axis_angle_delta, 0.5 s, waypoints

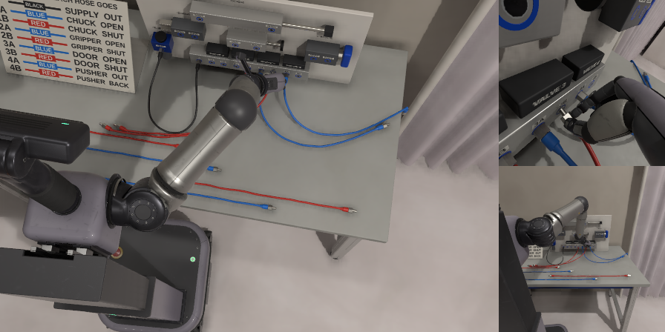R 546 -403 859, 48 10 -87, 16 -99 -3, 0, tips 14 30 104, 14 47 105, 5 37 57, -8 35 50. Base. Camera -178 -425 2281, 30 4 -95, 9 -100 -2

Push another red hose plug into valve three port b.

position: 0.5 0.0 0.2; rotation: 0.11 -0.51 0.85 0.1; thumb: -0.1 0.4 -0.1; index: 0.0 -0.6 -0.2; middle: 0.0 0.0 -0.1; ring: 0.0 0.0 0.0
base: 0.0 0.0 0.0
